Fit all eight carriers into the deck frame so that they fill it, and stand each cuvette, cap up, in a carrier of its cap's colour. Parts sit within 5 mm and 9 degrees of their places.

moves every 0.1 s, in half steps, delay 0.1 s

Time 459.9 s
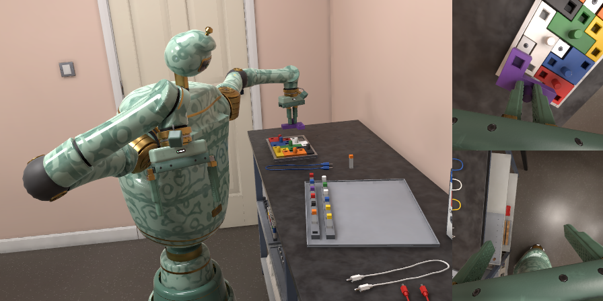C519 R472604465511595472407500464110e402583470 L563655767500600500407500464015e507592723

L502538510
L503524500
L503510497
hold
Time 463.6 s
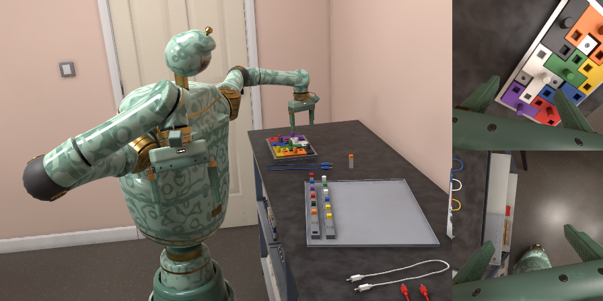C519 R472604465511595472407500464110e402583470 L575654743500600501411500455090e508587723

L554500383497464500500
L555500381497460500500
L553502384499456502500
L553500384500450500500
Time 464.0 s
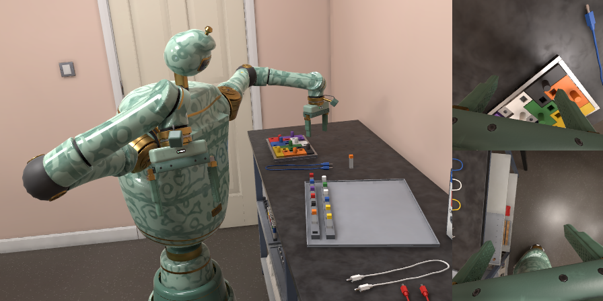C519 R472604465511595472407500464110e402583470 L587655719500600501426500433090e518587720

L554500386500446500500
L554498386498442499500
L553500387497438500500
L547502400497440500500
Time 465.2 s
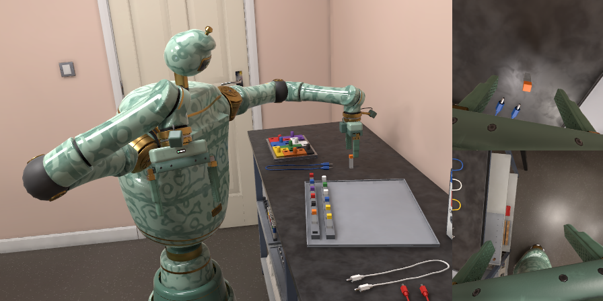C519 R472604465511595472407500464110e402583470 L609661674500600500502500400090e544601704

hold
L497504500500492500460
L497512500500488500460
L499526502500490500460
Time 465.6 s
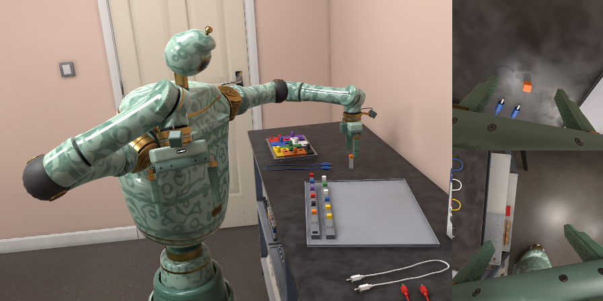C519 R472604465511595472407500464110e402583470 L609662674500600500505500400072e544601704

L500536500500496500485
L499528502
L497514500500500500460
L498504499498500499460
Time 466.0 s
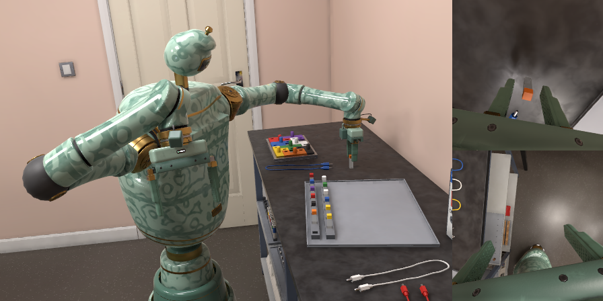C519 R472604465511595472407500464110e402583470 L609668675500600500508500400027e544602704

L498500499500500500487
hold
L500496500
L500480500
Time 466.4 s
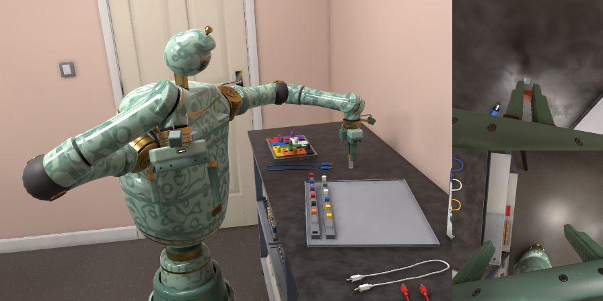C519 R472604465511595472407500464110e402583470 L609668674500600500508500400013e544602704

L499458502
L496432505
L488418514
L463422539500502500500
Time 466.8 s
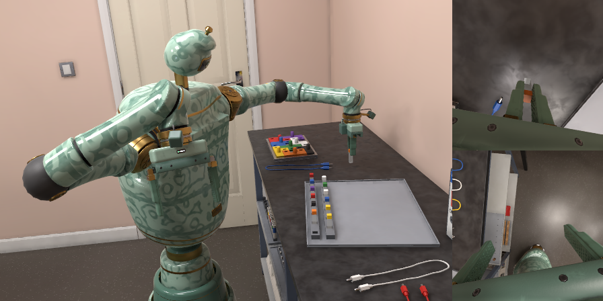C519 R472604465511595472407500464110e402583470 L609658675500600500508500400013e542599706

L438444565
L420468587502502501500e414456560
L413490594
L409500596499502502500
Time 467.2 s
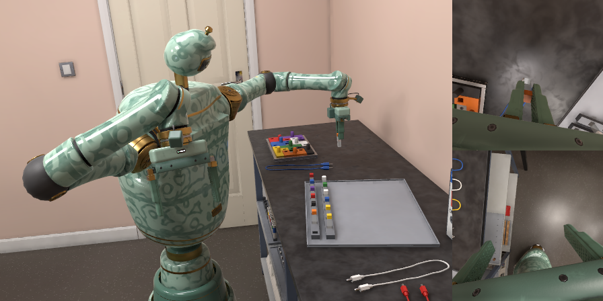C519 R472604465511595472407500464110e402583470 L596647689501600501507501400013e526590717

L409500596
L413500591e403472527
L420500587e409484519
L430504574502502501500e423492513
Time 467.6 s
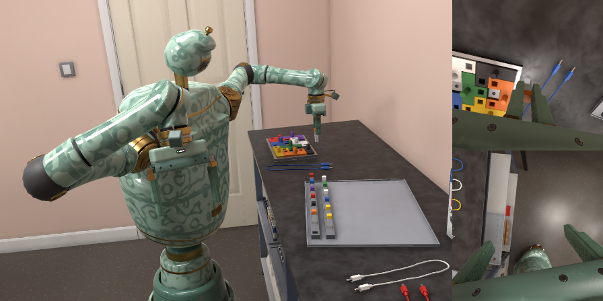C519 R472604465511595472407500464110e402583470 L577648708501600500506500400013e504584723

L443508559e441494507
L463514539e462500504
L479518524
L491514511
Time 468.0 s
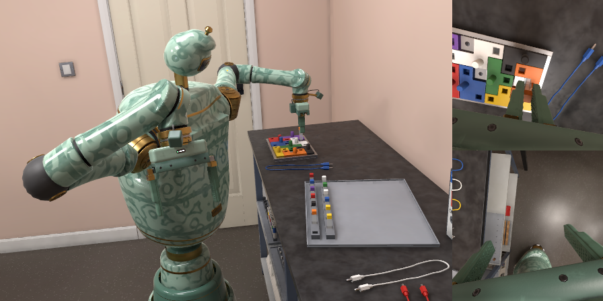C519 R472604465511595472407500464110e402583470 L567650719500600501505501400013e495583724

L496508505
hold
L500500500
hold
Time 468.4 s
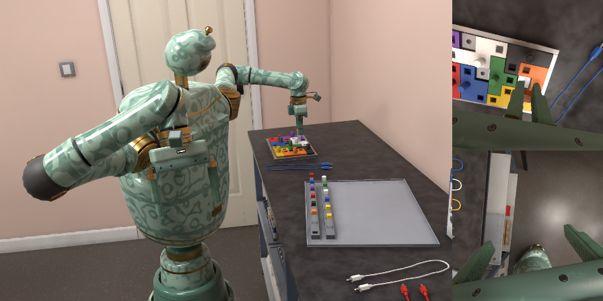C519 R472604465511595472407500464110e402583470 L566652720500600501505501400013e495584724

hold
L505502504
L509508508
L508518507500498500500
L504528501
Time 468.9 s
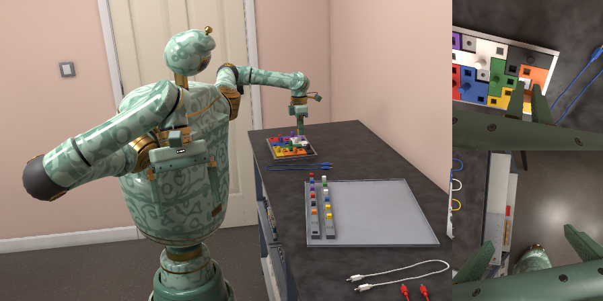C519 R472604465511595472407500464110e402583470 L567653721500600501505501400013e497584724

L500534497
L498534499
L500534500e502516501
L499532502
